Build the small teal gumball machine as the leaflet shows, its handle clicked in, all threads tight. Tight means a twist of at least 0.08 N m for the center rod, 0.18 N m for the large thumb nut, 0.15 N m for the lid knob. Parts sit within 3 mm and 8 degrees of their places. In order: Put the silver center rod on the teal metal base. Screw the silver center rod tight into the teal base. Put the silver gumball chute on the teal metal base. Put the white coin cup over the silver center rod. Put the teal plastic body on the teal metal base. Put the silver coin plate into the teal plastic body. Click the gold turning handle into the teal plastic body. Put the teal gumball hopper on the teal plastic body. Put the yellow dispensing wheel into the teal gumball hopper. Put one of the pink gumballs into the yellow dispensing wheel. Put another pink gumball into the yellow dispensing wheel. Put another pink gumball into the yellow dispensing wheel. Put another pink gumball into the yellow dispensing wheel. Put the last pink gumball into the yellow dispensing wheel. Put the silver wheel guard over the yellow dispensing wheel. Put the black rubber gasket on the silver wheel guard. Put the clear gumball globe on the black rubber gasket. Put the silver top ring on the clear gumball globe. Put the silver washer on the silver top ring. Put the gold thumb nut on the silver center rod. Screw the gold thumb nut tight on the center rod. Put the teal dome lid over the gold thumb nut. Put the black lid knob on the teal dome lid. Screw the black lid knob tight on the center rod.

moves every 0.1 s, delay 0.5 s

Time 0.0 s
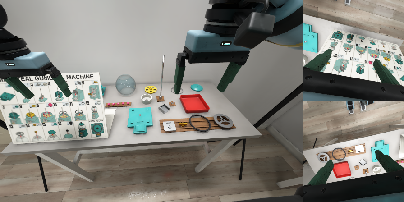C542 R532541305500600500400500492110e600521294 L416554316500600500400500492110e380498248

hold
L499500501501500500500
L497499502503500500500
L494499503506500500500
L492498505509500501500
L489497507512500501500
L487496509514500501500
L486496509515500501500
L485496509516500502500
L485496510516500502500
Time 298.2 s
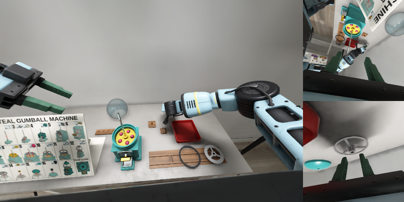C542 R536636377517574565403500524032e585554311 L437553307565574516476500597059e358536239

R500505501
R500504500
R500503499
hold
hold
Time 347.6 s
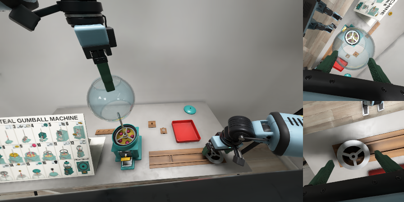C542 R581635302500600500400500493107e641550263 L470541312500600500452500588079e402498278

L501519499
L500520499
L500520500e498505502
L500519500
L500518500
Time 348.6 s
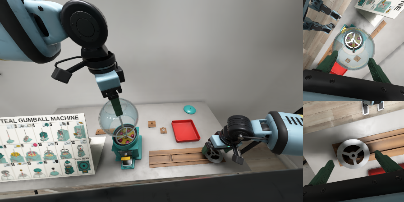C542 R581636303500600500400500493107e641550264 L471564312500600500452500588079e399506283

L500509500
L500508500e499500501
L500507500
L500505500
L500500500
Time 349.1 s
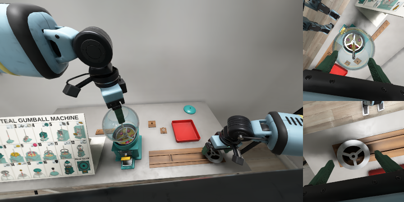C542 R581636302500600500400500493107e641550264 L471572311500600500452500588079e399510285

L500503500
L500502500
hold
hold
L500500500
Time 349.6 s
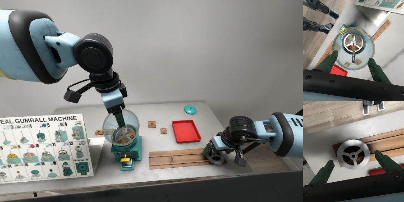C542 R582634301500600500400500493107e641550262 L471574310500600500452500588079e399509284

hold
L500501500
L500501500
L500502500
L500502500
L499502500
L500502500
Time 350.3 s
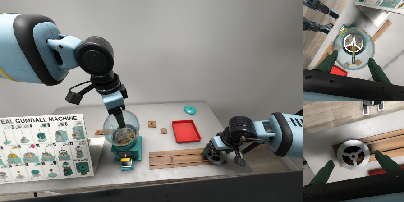C542 R582635301500600500400500493107e641550262 L471575310500600500452500588079e399510284

L500502500
L500502500
L500502500
L500502500
hold
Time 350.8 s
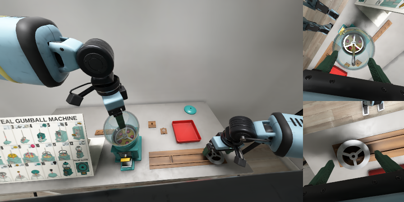C542 R582635301500600500400500493107e641550262 L471576310500600500452500588079e399510284

hold
L500500499
hold
L500500500
hold
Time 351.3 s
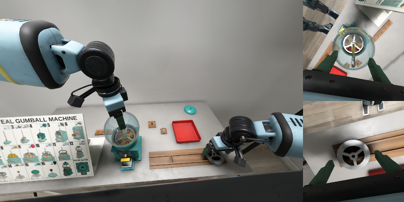C542 R582635301500600500400500493107e641550262 L471577310500600500452500588079e399511284

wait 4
L501500500
hold
L500501500
hold
hold
hold
L500500500
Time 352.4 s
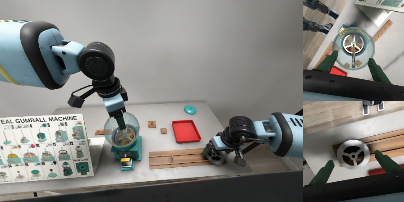C542 R582635301500600500400500493107e641550262 L471577310500600500452500588079e399511285

hold
hold
L500500500500500500515
hold
hold
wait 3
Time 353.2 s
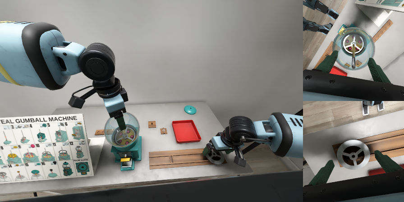C542 R582635301500600500400500493107e641550262 L471578310500600500452500588079e399511285

L500498500
L499496500
L499492500500500500506
L498489499500500499505
L496486499501501498500
L492483499502502497500e488495488
L488481498503503494500
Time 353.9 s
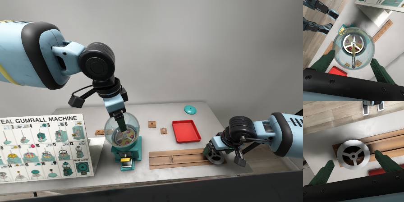C542 R581635301500600500400500493107e641550262 L471577310500600500452500588094e398511285

L485481498504504491500
L481483497505505488500
L479480497506505486500
L477481497506505486500
L476484497506506486500
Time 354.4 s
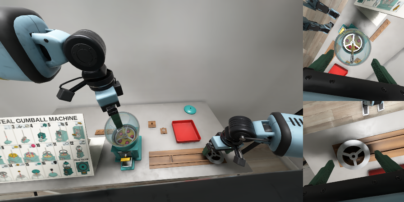C542 R581635302500600500400500493107e641550263 L467569310506600503454500589099e392510280

L476486497506506485500
L475489497506505485500
L475492498505505485500
L475493498505505485500
L477493498504504486500
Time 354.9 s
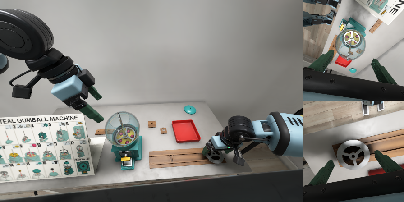C542 R581635302500600500400500493107e641550263 L455560309531594512464501593099e372519264

L480495498503504489500
L486496499503503492500
L492498500502501495500
L496499500500501497500
hold
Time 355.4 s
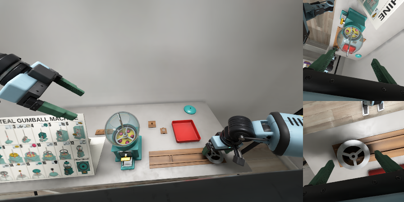C542 R581635302500600500400500493107e641550263 L442555307558580516473500596099e360533245

L500500500500500500500
hold
R500500500500500500503
R500501500
R501502500500500500497
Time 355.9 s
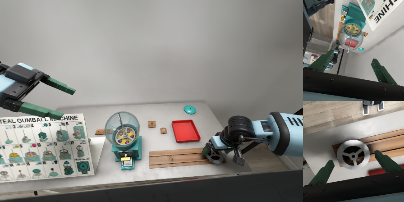C542 R581635302500600500400500493107e641550263 L437554307565574516476500597099e358537240

R501504500
R501506500500500500496
R500507501
R499507501
R499506500
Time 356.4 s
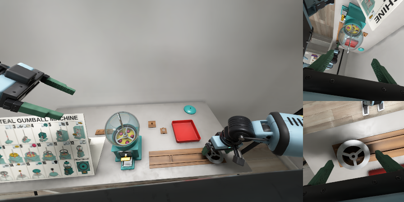C542 R582636302500600500400500493104e641550263 L437554307565574516476500597099e358537240

R500505500
R501503500
R500502500
R500501500
hold
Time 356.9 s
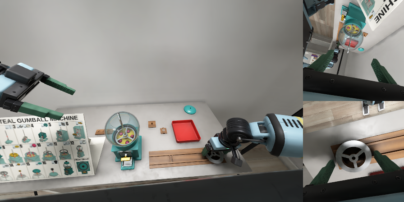C542 R582639302500600500400500493103e640551265 L437554307565574516476500597099e357537240

R500500500500500500479
hold
hold
hold
hold
hold
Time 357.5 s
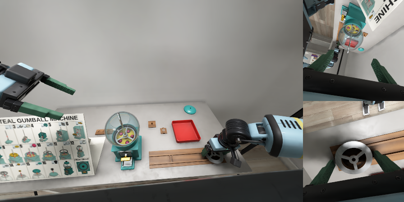C542 R582640302500600500400500493103e640551265 L437554307565574516476500597099e357537240

R500498500
R500496500
R500492500
R500489500
R497484500
R493480501
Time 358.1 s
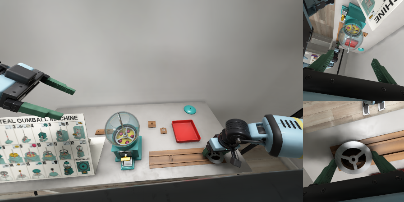C542 R582640302500600500400500493091e640551265 L437554307565574516476500597099e357537240

R488477502
R482475502
R476472504e491487519
R473470505
R471468505
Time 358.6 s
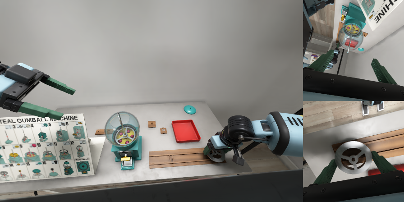C542 R580632302500600500400500493091e641549264 L437554307565574516476500597099e357537240

R470468504
R470469504
R470469504e480480525
R469468504 Le500497499
R470469504
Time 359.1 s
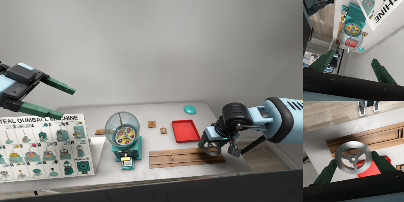C542 R567617304500600500400500493091e635543274 L437554307565574516476500597099e358537240

R469469504500501500500
R468473503
R466474504
R465475504
R464477503e468481517
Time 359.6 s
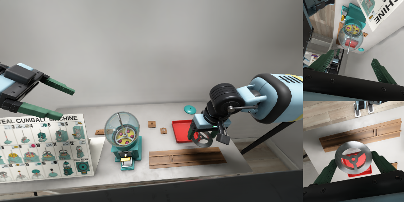C542 R551599306500600500400500493091e624532286 L438553307565574516476500597099e358536239

R463478503
R463478503
R463477503
R463478503e465485509
R463479503
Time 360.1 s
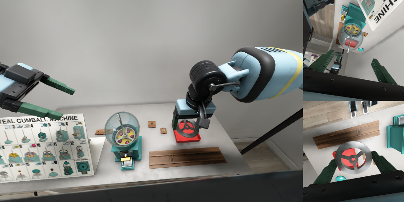C542 R532585308501600500400501494091e608522297 L437553307565574516476500597099e358536239

R462478503
R463479503
R465482502e467489501
R468486502
R471489502
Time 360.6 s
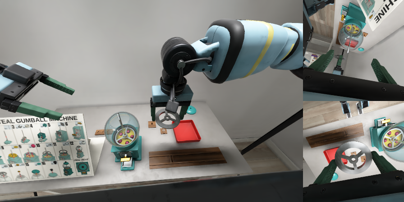C542 R509572310501600500400501494091e588514303 L438553306565574516476500597099e358536239

R475496501
R477498500
R478500499
R478501499
R478501500e479498498
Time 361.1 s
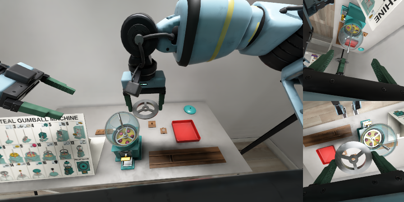C542 R491564312501600500400501494091e569510305 L437554307565574516476500597099e358536239

R478500500
R480501500
R483501500
R486504500
R490505500
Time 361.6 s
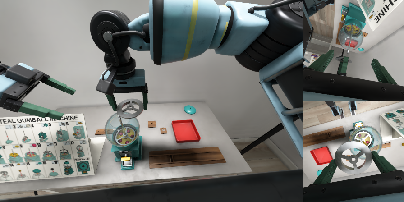C542 R480564311501600500400501494091e557510305 L437553307565574516476500597099e358536239

R494506500
R497506500
R498506500
R499504500
R500503500
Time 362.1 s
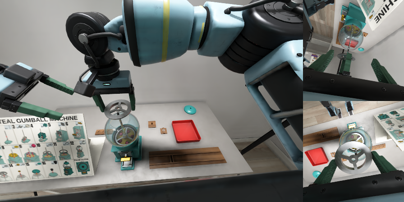C542 R472565311501600500400501494091e548511304 L437553307565574516476500597099e358536239

R500501500
hold
hold
hold
R500500500
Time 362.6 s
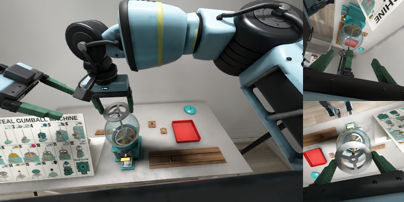C542 R471568311500600500400500494091e547512304 L437553307565574516476500597099e358536239

R500501500
R500502500
R500503500
R500503500
R500503500
R500503500
R500503500
R500503500
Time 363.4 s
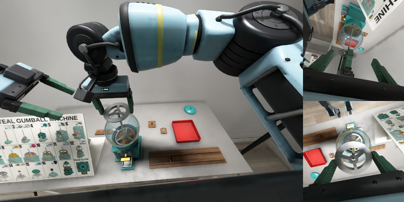C542 R471569311500600500400500494091e547512305 L437553307565574516476500597099e358536239

R500503500
R500503500
R500503500
R500502500
R500501500
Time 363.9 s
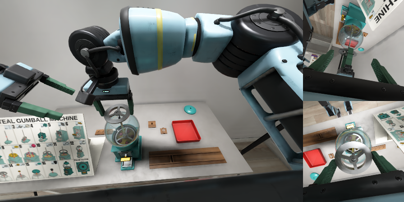C542 R471571311500600500400500494091e547513305 L437553307565574516476500597099e358536239

R500501500
hold
hold
hold
hold
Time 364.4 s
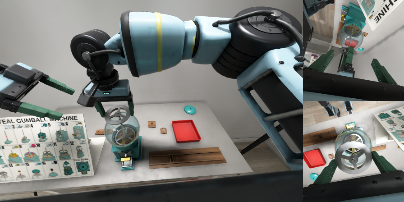C542 R471572311500600500400500494091e547514305 L437553307565574516476500597099e358536239

R500501500
R500502500
R501503500
R501503500
R500503500
R500504500
R500505500
R500504500
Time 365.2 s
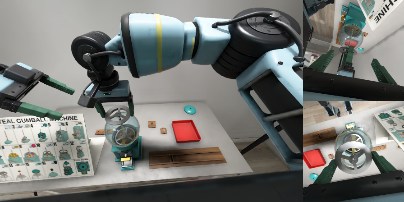C542 R471573311500600500400500494091e547514306 L437553307565574516476500597099e358536239

R500504500
R500504500
R500504500
R500503500
R500503500
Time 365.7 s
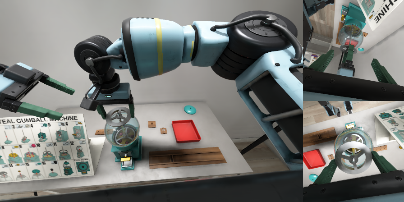C542 R471575311500600500400500494091e547515306 L437553307565574516476500597099e358536239

R500502500
R500501500
hold
hold
R500500500
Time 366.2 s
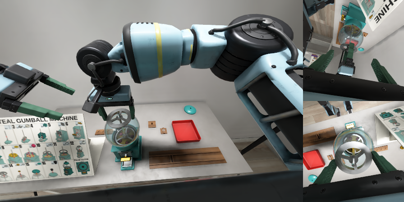C542 R471577311500600500400500494091e547516306 L437553307565574516476500597099e358536239

R500501500
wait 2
R500501500
hold
R500501500
R500501500
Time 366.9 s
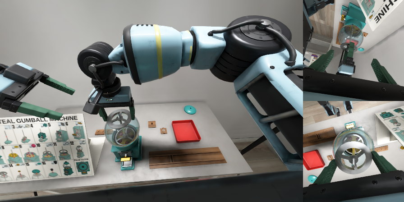C542 R471578311500600500400500494091e547517307 L437553307565574516476500597099e358536239

hold
hold
hold
R500501500500500500514
R500501500500500500513
hold
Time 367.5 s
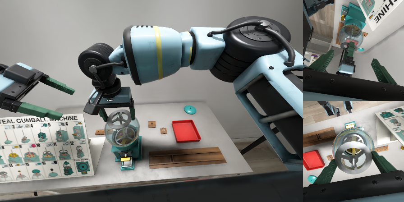C542 R471578311500600500400500494091e547517307 L437553307565574516476500597099e358536239

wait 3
R500497500
R500494500500500500503
R500490501
R501487501500500500490e501492496
R503484503
R507483506500500500488
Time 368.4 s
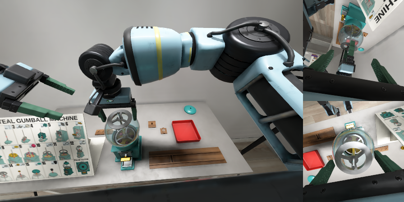C542 R471579311500600500400500494104e547517307 L437553307565574516476500597099e358536239

R513485509
R518485512500500500490
R522490514500499500500
R525497515500499500492
R528506515
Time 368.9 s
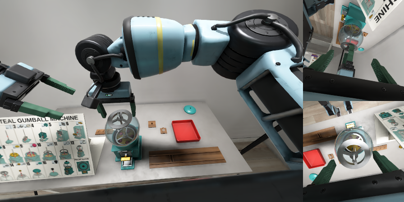C542 R472572313500600500400500494091e549514306 L437554308565574516476500597099e358536240

R530514515500500500492
R531521515e529508504
R531526514500500500493
R531529514
R531529514500500500492
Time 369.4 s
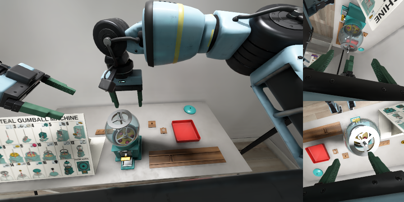C542 R485568321500600500400500493072e561514307 L437554307565574516476500597099e358536239

R531530514
R530529514500500500493
R528530513
R524532512500500500495e517514499
R519534510
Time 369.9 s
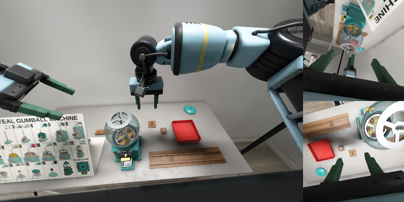C542 R500580327500600500400500493051e577521309 L437553307565574516476500597099e358536239

R514535508500500500496
R509537506
R505537504501500500496
R504539503
R503538503
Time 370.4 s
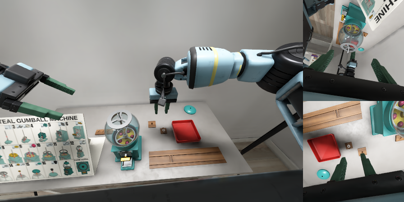C542 R516599335500600500400500493037e587530309 L437553307565574516476500597099e357536239

R502535503e495516503
R502532502500500500497
R501528501
R501524500
R501519500
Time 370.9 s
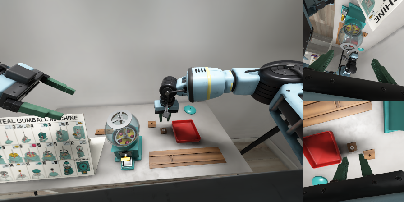C542 R519618337500600500400500493029e588541311 L437554307565574516476500597099e358536239

R500515501
R500511500
R500507500
hold
hold
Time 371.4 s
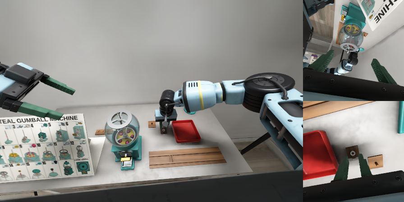C542 R520634338500600500400500492026e586549311 L437553307565574516476500597099e358536239

hold
R500501500
R500502500500500500503
R500503500
R500504500500500500496
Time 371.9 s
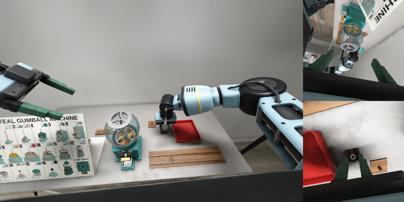C542 R520638338500600500400500493026e585551312 L437553307565574516476500597099e358536239

R501505500
R501505500
R500505500
R500504500
R500503500
R500502500
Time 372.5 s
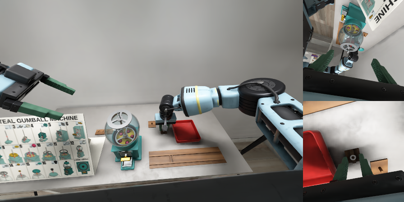C542 R520640338500600500400500493022e585552312 L437553307565574516476500597099e358536239

hold
hold
R500500500500500500488
hold
hold
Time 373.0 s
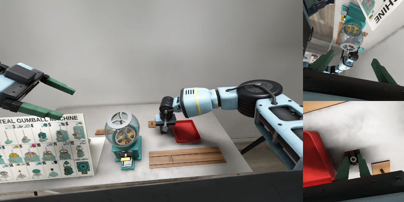C542 R520642338500600500400500493022e585553312 L437553307565574516476500597099e358536239

hold
hold
hold
R500498500
R500496500
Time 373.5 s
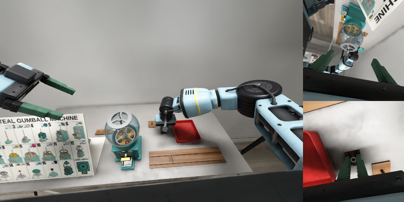C542 R520642338500600500400500493015e585553312 L437553307565574516476500597099e358536239

R500492500
R500489500
R499483500
R498478500
R497472498500499500500
R495467497500497500500e500479500
R492462496500496500500
R491459496499496500500
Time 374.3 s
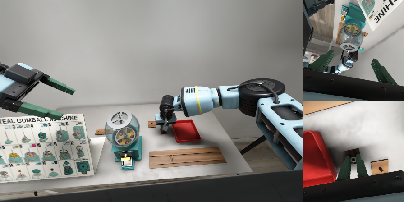C542 R520638338500600500400500492015e586550311 L437553307565574516476500597099e358536239

R491458496499496500500
R491458496500496500500
R491458495500497500500
R490458495500497500500
R488460494500497500500e492477497
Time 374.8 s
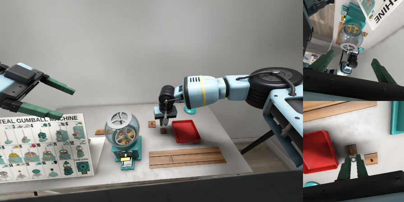C542 R517620336499600501401500488015e586539311 L437553307565574516476500597099e358536239

R486463493500497500500
R484466490
R481469488499499500500
R478472487
R476473487
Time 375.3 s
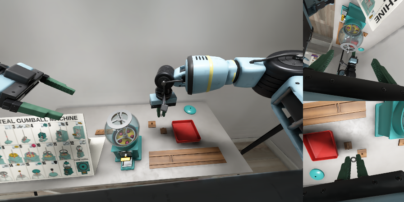C542 R511595333499600500402499481015e584528309 L437553307565574516476500597099e357536239

R475473486
R476474486
R477477486e479484495
R477481487
R478487488
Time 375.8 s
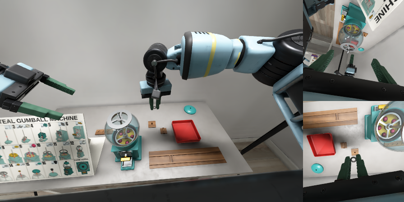C542 R500578327499600500402499479015e576519308 L437553307565574516476500597099e357536239

R480492489
R481496490
R481498490
R481500490
R481500490
